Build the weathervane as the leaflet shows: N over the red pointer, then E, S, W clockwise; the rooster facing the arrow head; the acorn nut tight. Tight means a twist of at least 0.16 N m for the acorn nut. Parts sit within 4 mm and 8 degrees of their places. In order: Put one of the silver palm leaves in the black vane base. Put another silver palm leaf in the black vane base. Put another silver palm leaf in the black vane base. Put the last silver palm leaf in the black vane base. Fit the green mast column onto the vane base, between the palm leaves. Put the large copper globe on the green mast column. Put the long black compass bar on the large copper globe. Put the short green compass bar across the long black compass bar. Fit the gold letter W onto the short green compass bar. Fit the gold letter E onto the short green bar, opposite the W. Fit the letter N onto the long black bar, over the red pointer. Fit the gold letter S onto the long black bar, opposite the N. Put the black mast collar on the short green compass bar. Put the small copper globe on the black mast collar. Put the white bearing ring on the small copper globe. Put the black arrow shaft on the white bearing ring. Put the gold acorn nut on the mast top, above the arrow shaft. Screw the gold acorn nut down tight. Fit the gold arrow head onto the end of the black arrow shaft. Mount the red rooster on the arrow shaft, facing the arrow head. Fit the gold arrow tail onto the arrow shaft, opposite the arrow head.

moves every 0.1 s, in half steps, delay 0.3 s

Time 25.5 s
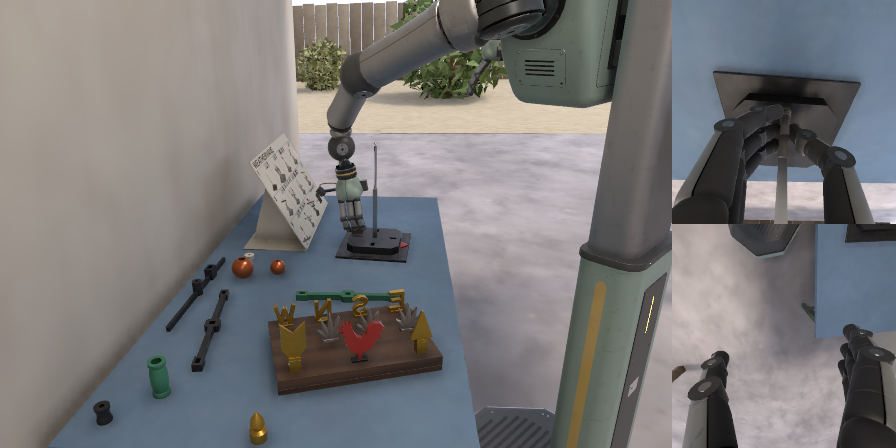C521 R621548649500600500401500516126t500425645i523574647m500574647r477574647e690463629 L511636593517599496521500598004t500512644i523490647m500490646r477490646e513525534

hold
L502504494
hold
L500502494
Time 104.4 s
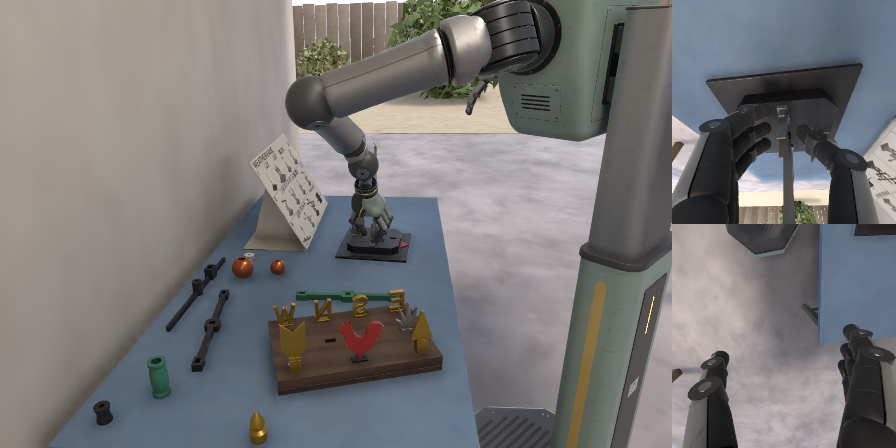C521 R621561649500600500401500516126t500425645i523574647m500574647r477574647e690476629 L521633576512593536408497538028t500524645i523478647m500478646r477478646e486531488

R501452498e496456501 L501452498e499456502
R501456498e495456503 L501458498e501458503
R501462496e495458503 L501464498e503462505
R501474496e495466503 L501476498e503470505
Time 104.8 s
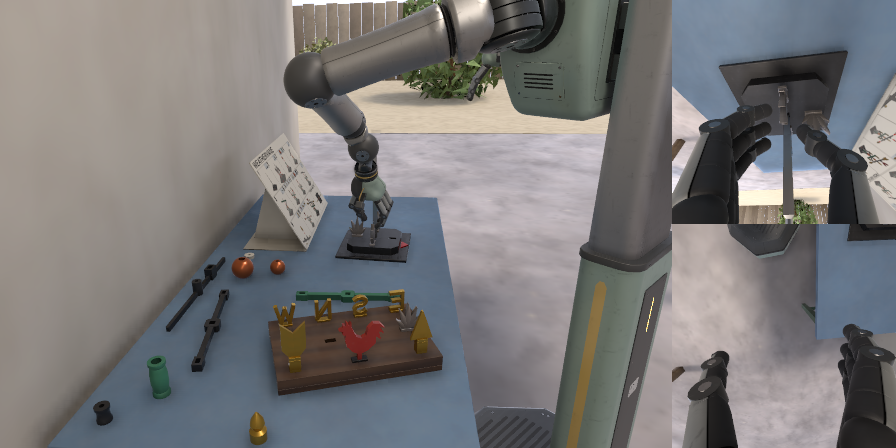C521 R621550649500600500401500516126t500425645i523574647m500574647r477574647e690466628 L521622576512593536408497538028t500524645i523478647m500478646r477478646e486520488

hold
R501498498
L501498498
hold
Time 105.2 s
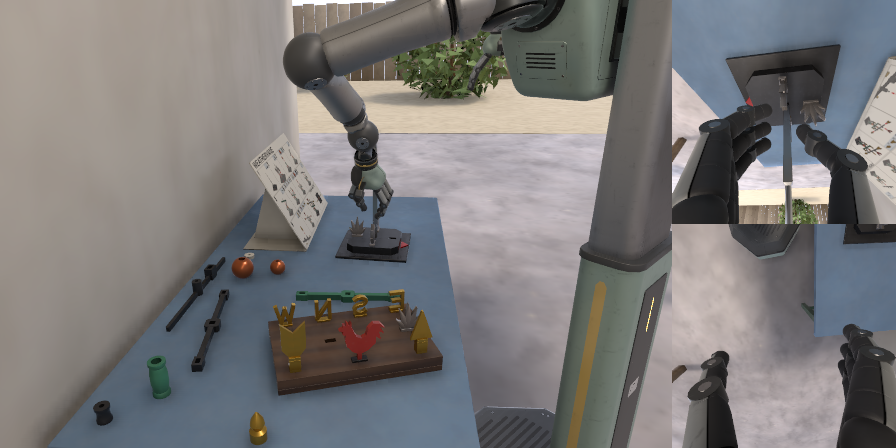C521 R621544649500600500401500517126t500425645i523574647m500574647r477574647e690459629 L521617576512593535408497538028t500524645i523478647m500478646r477478646e486514488

hold
L499494489499502497500t500502500i500498500m500498500r500498500
L496492480497504495500m500499500
L490486464497506497500t500505500i500495500m500495500r500495500
L489480446498508499500t500502500i500499500m500499500r500499500
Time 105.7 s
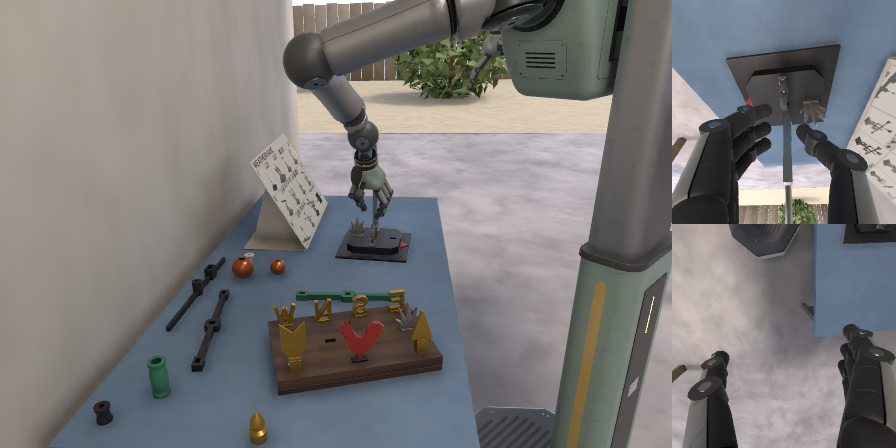C521 R621545649500600500401500516126t500425645i523574647m500574647r477574647e690459629 L521617576512593535408497539028t500524645i523478647m500478646r477478646e486514488

L486474431497512501500t500504500i500496500m500496500r500496500
L488470425497514501500t500502500i500499500m500499500r500499500
L493474420497516501500t500505500i500496500m500496500r500495500
L498480418498518499500t500501500i500499500m500499500r500499500
